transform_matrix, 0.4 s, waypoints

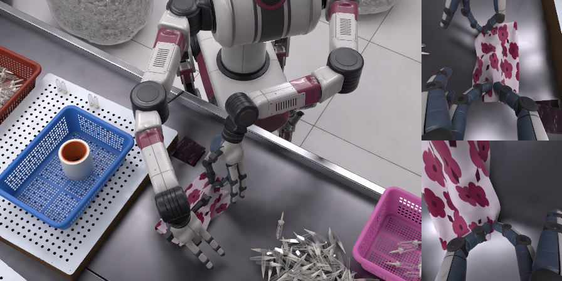R 803 -362 19, -8 16 -98, 82 57 2, 0, tips 0 -10 144, 23 98 133, 0 8 147, -23 99 132. L 676 -259 71, 31 -37 -87, -78 -63 -1, 0, tips 0 11 145, 23 -78 145, 0 -6 146, -23 -78 145. Camera 1616 -485 1647, -56 13 -82, 23 97 0
right matrix: -0.560 0.824 -0.079 0.803 0.810 0.565 0.158 -0.362 0.175 0.024 -0.984 0.019; gripper: 0.000; thumb: 0.000 -0.010 0.144; index: 0.023 0.098 0.133; middle: 0.000 0.008 0.147; ring: -0.023 0.099 0.132
left matrix: 0.545 -0.777 0.315 0.676 -0.681 -0.630 -0.374 -0.259 0.489 -0.010 -0.872 0.071; gripper: 0.000; thumb: 0.000 0.011 0.145; index: 0.023 -0.078 0.145; middle: 0.000 -0.006 0.146; ring: -0.023 -0.078 0.145

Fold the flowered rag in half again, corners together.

right matrix: -0.560 0.825 -0.082 0.800 0.810 0.565 0.157 -0.367 0.175 0.022 -0.984 0.028; thumb: 0.000 0.001 0.139; index: 0.023 0.090 0.140; middle: 0.000 -0.013 0.136; ring: -0.023 0.090 0.139
left matrix: 0.547 -0.773 0.321 0.676 -0.679 -0.634 -0.369 -0.260 0.489 -0.016 -0.872 0.071; thumb: 0.000 -0.001 0.139; middle: 0.000 0.012 0.137; ring: -0.023 -0.077 0.145
